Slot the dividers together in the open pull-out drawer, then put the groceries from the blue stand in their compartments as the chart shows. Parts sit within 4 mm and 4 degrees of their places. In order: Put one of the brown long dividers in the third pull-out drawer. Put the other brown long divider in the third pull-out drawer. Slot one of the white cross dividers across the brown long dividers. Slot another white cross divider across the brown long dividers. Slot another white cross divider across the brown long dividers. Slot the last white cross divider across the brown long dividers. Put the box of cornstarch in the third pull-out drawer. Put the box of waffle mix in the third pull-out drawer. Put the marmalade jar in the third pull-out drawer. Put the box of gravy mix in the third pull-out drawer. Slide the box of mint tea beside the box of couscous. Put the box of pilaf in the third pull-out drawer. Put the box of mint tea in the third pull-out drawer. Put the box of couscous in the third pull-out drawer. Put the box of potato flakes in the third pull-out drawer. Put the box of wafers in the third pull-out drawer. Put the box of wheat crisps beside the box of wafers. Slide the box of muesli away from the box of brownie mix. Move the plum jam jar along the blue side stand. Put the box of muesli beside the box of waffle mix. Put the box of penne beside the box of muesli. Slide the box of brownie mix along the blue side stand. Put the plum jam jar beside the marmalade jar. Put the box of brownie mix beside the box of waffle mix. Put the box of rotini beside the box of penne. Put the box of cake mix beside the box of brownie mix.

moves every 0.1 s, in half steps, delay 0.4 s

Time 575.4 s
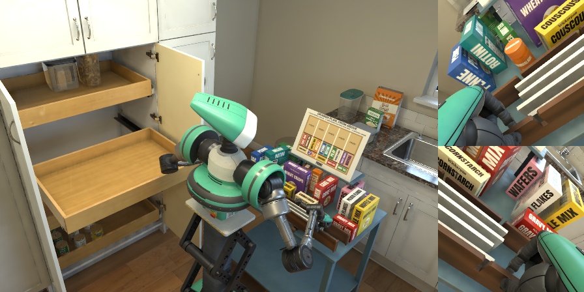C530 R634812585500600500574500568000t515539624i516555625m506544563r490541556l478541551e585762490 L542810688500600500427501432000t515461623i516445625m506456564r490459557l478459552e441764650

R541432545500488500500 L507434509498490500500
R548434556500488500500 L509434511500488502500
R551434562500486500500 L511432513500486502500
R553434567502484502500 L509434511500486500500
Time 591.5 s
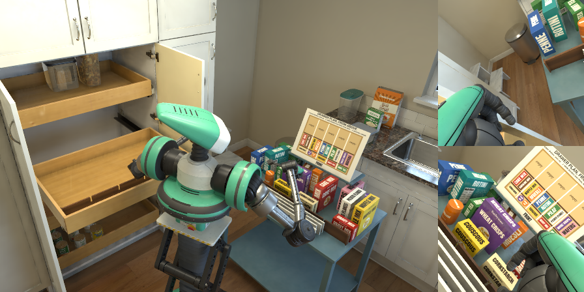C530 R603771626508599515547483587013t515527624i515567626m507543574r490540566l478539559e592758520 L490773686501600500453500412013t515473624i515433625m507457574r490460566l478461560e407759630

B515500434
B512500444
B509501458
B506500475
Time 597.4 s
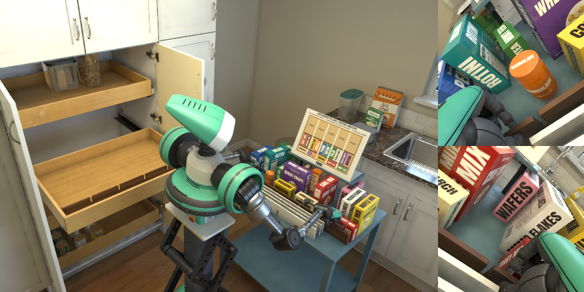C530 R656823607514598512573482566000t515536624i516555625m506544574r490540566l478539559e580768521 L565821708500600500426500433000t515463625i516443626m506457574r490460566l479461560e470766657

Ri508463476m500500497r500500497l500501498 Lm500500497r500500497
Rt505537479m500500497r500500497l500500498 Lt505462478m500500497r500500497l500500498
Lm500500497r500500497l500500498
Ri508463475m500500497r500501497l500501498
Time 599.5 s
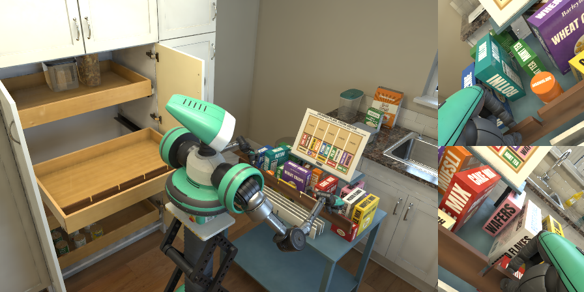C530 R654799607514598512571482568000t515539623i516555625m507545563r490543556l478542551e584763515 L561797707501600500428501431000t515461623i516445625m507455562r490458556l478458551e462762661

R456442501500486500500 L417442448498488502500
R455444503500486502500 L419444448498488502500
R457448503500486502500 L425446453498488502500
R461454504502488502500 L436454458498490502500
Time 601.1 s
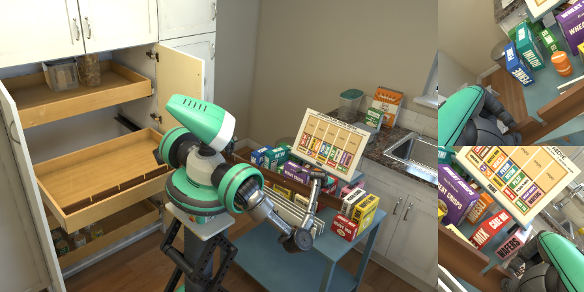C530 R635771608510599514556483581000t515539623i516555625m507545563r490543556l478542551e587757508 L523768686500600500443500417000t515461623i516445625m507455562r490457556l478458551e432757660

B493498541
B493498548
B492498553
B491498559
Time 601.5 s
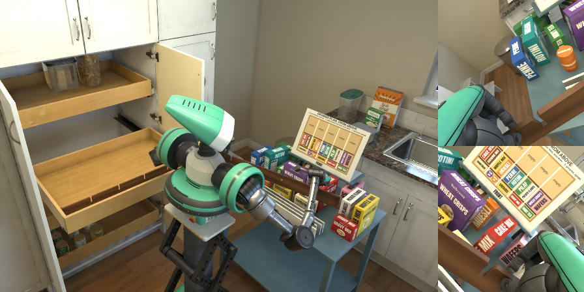C530 R632771614509599514552483584000t515539623i516555625m507545563r490543556l478542551e589757512 L516768686500600500448500415000t515461623i516445625m507455562r490457556l478458551e427757656

B489497564
B489497570
B488497574
B488496578
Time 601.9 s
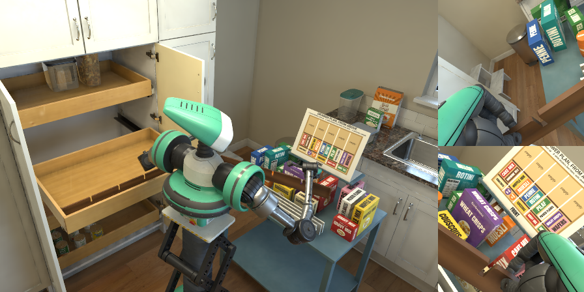C530 R623771630507599515540483590000t515539623i516555625m507545563r490543556l478542551e594757523 L498768686500600500459500409000t515461623i516445625m507455562r490457556l478458551e414757644

B487496581
B487496584
B487496586
B486496588
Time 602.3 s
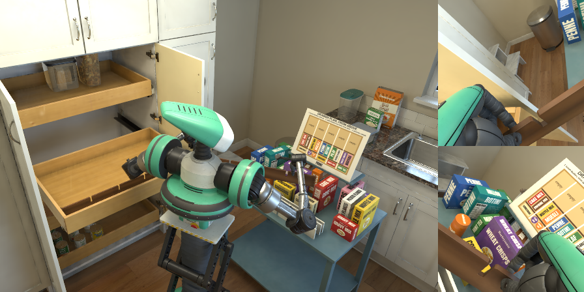C530 R605771650504599516522483596000t515539623i516555625m507545563r490543556l478542551e598757539 L473768681500600500478500402000t515461623i516445625m507455562r490457556l478458551e398757623

B486496589
B486496590
B486496590
B486496590
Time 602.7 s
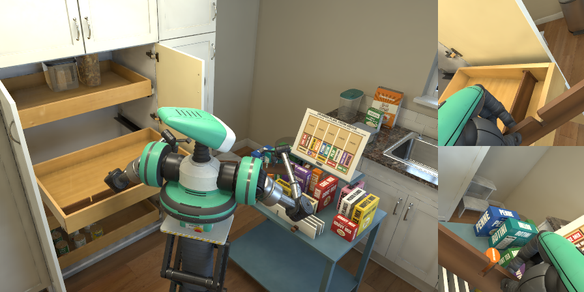C530 R580771669500599517499483599000t515539623i516555625m507545563r490543556l478542551e598757560 L443768668500600500501500400000t515461623i516445625m507455562r490457556l478458551e384757594

B486496588
B486496586
R498500500 Lt508463478 B486496584
B487496582
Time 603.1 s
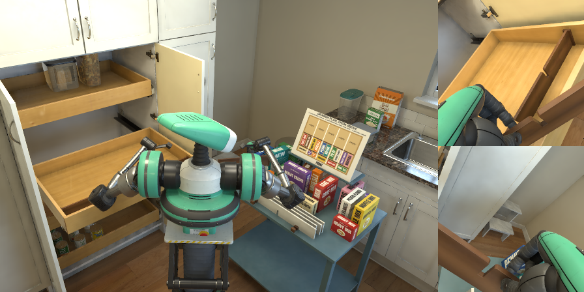C530 R547771682496599516474483595000t515539623i516555625m507545563r490543556l478542551e593757582 L416768647500600500527500404000t515461623i516445625m507455562r490457556l478458551e377757561

B488496578
B489497574
B489497570
B490497565
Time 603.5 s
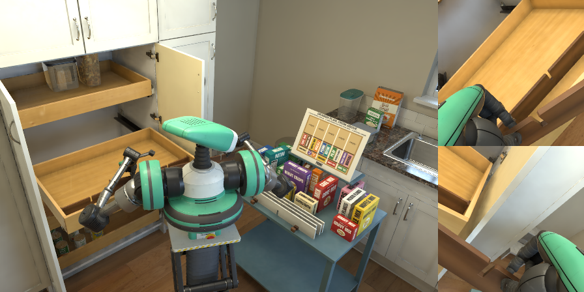C530 R514771687492599515451483586000t515539623i516555625m507545563r490543556l478542551e583757601 L395768620500600500550500413000t515461623i516445625m507455562r490457556l478458551e379757527

B490497559
B492498553
B492498548
B494498542
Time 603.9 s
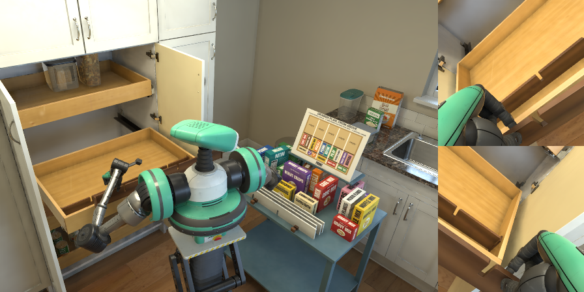C530 R485771685489599513434483573000t515539623i516555625m507545563r490543556l478542551e571757615 L383768594500600500567500426000t515461623i516445625m507455562r490457556l478458551e387757500

B494499535
B496499528
B496499521
B498499514
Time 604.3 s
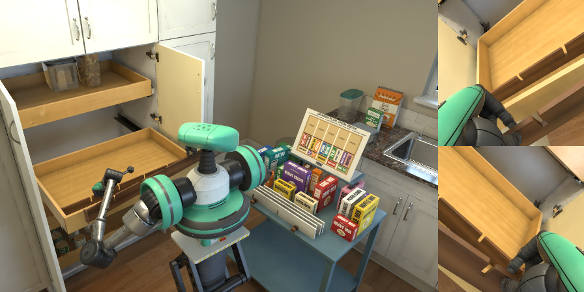C530 R465771679487599511423483562000t515539623i516555625m507545563r490543556l478542551e560757623 L378768573500600500578500437000t515461623i516445625m507455562r490457556l478458551e397757481

hold
B503500501
B508500500
B516500500
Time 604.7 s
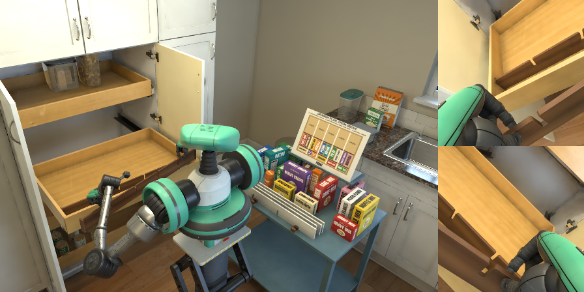C530 R454771674486599510418483555000t515539623i516555625m507545563r490543556l478542551e554757627 L377768562500600500583500444000t515461623i516445625m507455562r490457556l478458551e404757471

Rt507537479m500500499 L497502506500500498500 B523500500
B529500500
B534500500
B538500500
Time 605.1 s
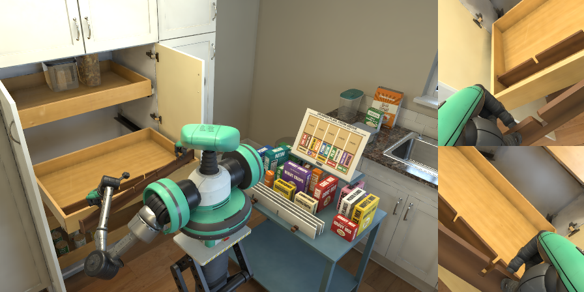C530 R452771674486599510418483554000t514539623i516555625m507545563r490543556l478542551e552757629 L376768561499600500583500445000t515461623i516445625m507455562r490457556l478458551e404757471

B542500500
B543500501
B544500501
B542500501
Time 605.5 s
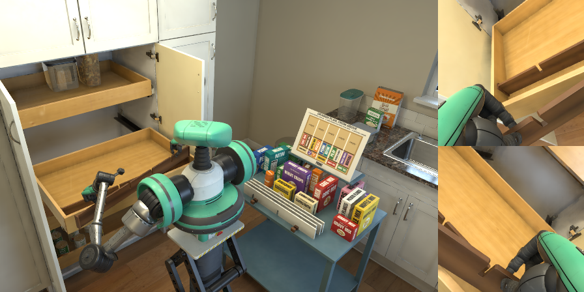C530 R444771683486599509418483554000t515539623i516555625m507546563r490543556l478542551e545757637 L368768569500600500584500445000t515461623i516445625m507455562r490457556l478458551e396757479

B540500500
B536500500
B532500500
B525500500
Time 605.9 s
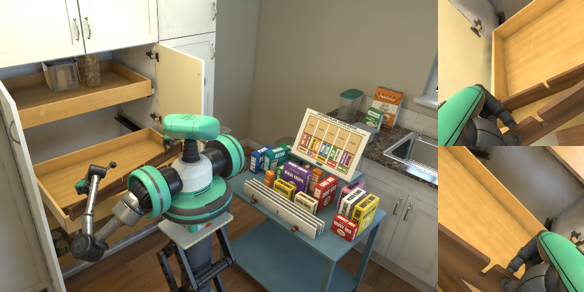C530 R432772695486599509418483554000t515539623i516555625m507545563r490543556l478542551e532757650 L356768582500600500584500445000t515461623i516445625m507455562r490457556l478458551e384757492

B519500500
L506498499 B512500500
hold
hold
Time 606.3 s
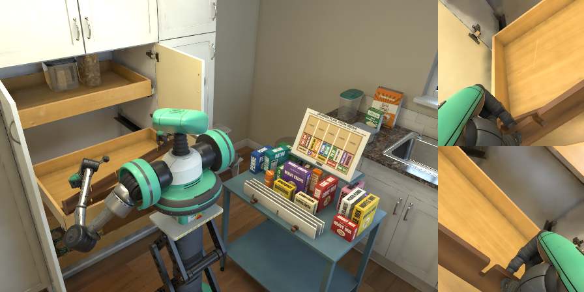C530 R421772707486599509418483554000t515539623i516555625m507545563r490543556l478542551e522757661 L345769593500600500584500445000t515461623i516445625m507455562r490457556l478458551e374757503

hold
hold
hold
hold
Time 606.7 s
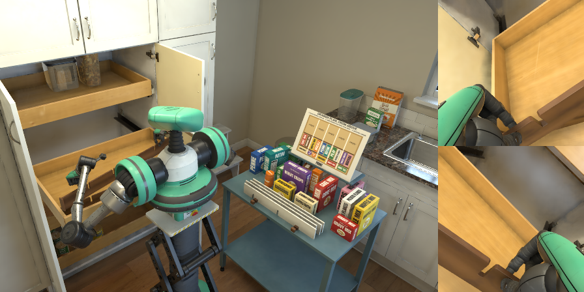C530 R417772711486599509418483554000t515539623i516555625m507545563r490543556l478542551e518757664 L342769597500600500584500445000t515461623i516445625m507455562r490457556l478458551e370757506

hold
hold
R490496515 L486496518
R476494535500502500500 L467496542500502500500
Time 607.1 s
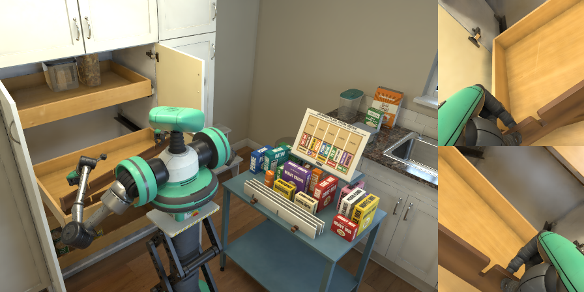C530 R418771710486599509418483554000t515539623i516555625m507545563r490543556l478542551e518757664 L342768597500600500584500445000t515461623i516445625m507455562r490457556l478458551e370757506

R459496558502504500500 L446498566502502502500
R450496569502504502500 L436500579502504502500
R447494572502504502500 L432498583502504500500
R447492572502504502500 L432496583502504500500
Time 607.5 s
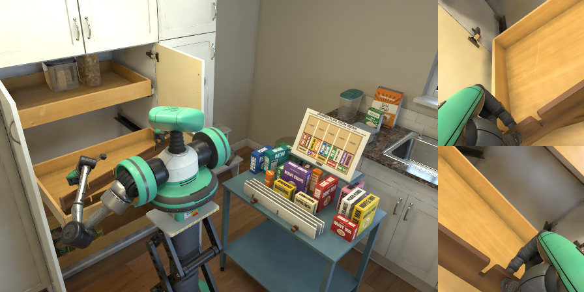C530 R417771711486599509418483554000t515539623i516555625m507545563r490543556l478542551e517757665 L341768598500600500584500445000t516461623i516445625m507455562r490457556l478458551e369757508

R452492569502504502500 L434496579504504502500
R454494565502504502500 L441496576
R462494552 L451498561504502502500
R471496539504502502500 L465498544
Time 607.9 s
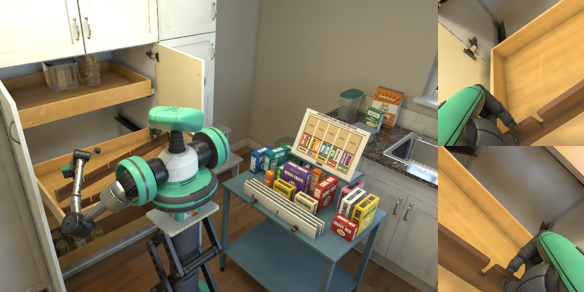C530 R408771724486599510419483556000t515539623i516555625m507545563r490543556l478542551e505755669 L330768613500600500582500443000t516461623i516445625m507455562r490457556l478458551e364757523

R486496520 L481498524
hold
hold
R500498498
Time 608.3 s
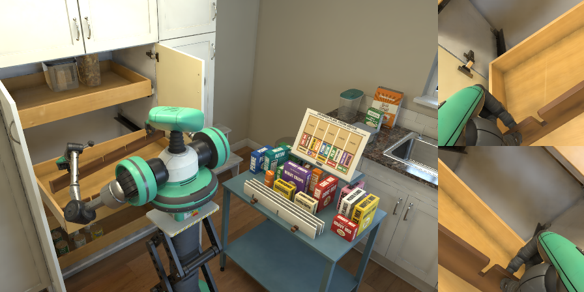C530 R399770737486598511420482558000t515539623i516555625m507545563r490543556l478542551e491749672 L318767628499600501581501441000t516461623i516445625m507455562r490457556l478458551e362755538

hold
hold
R498500500 L498500500
L498500498
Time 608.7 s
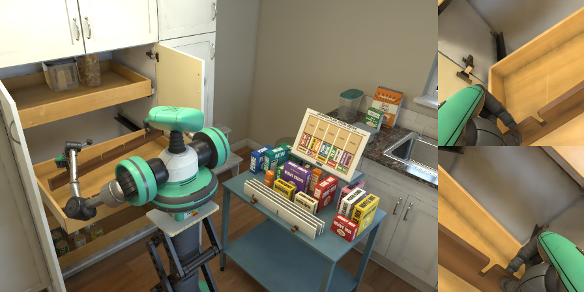C530 R397769740485598512421481558000t515539623i516555625m507545563r490543556l478542551e489748672 L316767631499600502581502441000t516461623i516446625m507455562r490457556l478458551e361754541

R498498498
hold
hold
hold
